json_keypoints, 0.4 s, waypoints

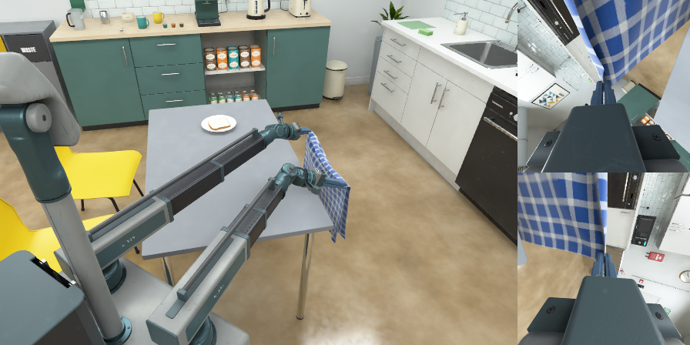R 825 -271 900, 66 -67 -34, 25 -23 94, 2. L 1125 26 898, 90 -25 -35, -16 57 -81, 2. Camera -264 -586 1763, 68 43 -59, 54 -84 0
{"right": {"points": [746.5, -190.5, 941.3, 822.7, -268.5, 889.7, 828.3, -273.7, 910.8]}, "left": {"points": [1016.8, 55.6, 940.0, 1123.4, 32.0, 889.2, 1126.9, 19.3, 907.1]}}

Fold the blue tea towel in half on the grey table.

{"right": {"points": [732.9, -176.9, 924.3, 802.7, -248.2, 856.7, 810.4, -255.6, 876.2]}, "left": {"points": [1004.3, 76.0, 923.1, 1102.5, 52.5, 857.5, 1107.8, 40.6, 872.7]}}
